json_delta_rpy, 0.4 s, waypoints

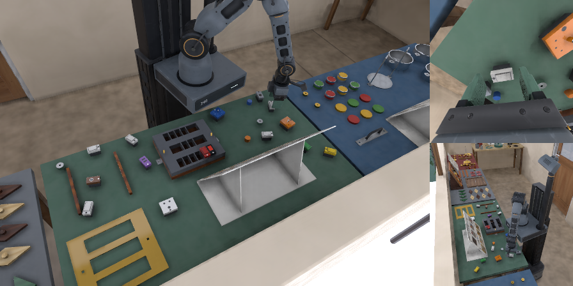R 321 252 60, 0 0 -100, 78 -63 0, 64. Base. Camera 837 -615 919, -45 44 -78, 65 76 6

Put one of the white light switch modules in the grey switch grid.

{"arm": {"position": {"x": 0.6, "y": 0.2, "z": -21.4}, "rotation": {"roll": 0.0, "pitch": 0.0, "yaw": 0.8}}, "base": {"forward": 0.1, "left": 0.0, "turn_left": 0.0}}
